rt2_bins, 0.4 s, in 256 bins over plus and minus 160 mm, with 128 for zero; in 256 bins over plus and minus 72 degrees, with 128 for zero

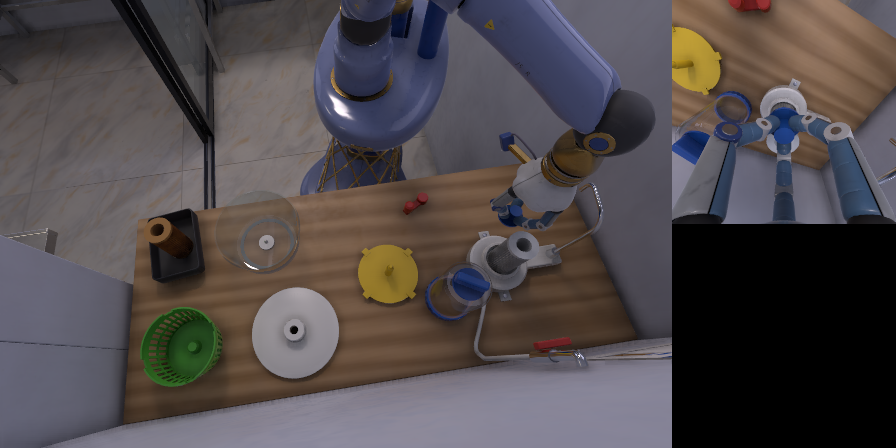R 412 353 188, 0 0 -100, -27 96 0, 13, tips 0 -14 145, 13 8 145, -13 7 145. Base. Camera 734 111 772, -36 -11 -93, -23 97 -3

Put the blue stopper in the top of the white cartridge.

0 156 153 129 128 128 128 255 128 128 128 128 128 128 128 128 128 128 128 128
